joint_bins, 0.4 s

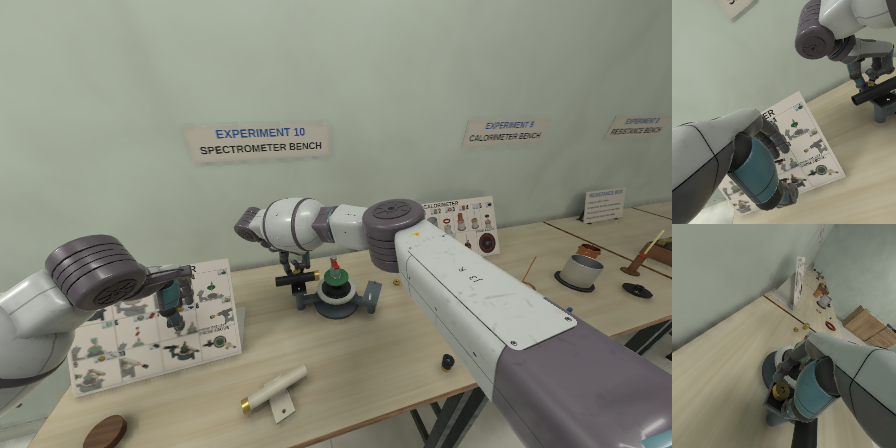R joints 98 1 -104 56 72 -105 139, 802 35 1004, -2 0 -100, 10 -100 0, 8, tips 6 38 153, 39 79 155, 9 54 95. L joints 45 58 -28 133 41 -100 61, 563 297 1117, 0 -1 -100, -96 -26 0, 52, tips 21 -22 153, 33 -94 154, 9 -95 154. Torso joints 549. Base. Head -9 29. Camera 144 -14 1556, 87 -13 -48, -15 -99 0

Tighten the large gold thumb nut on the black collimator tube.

128 128 128 128 128 128 128 0 135 135 128 124 122 127 128 128 128 128 128 128 128 128 128 128 112 128 128 128 128 128 128 128 128 128 128 128 128 128 128 128
